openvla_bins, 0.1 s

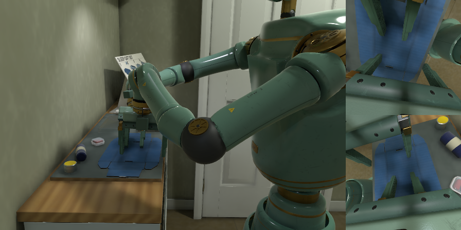R -122 90 881, -2 90 -44, -100 -2 -1, 37. L -87 104 813, -6 96 26, 100 6 0, 110. Base. Camera 349, 1 -96 -26

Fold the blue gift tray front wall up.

128 128 128 128 128 128 85 128 129 128 128 128 128 255 128 128 128
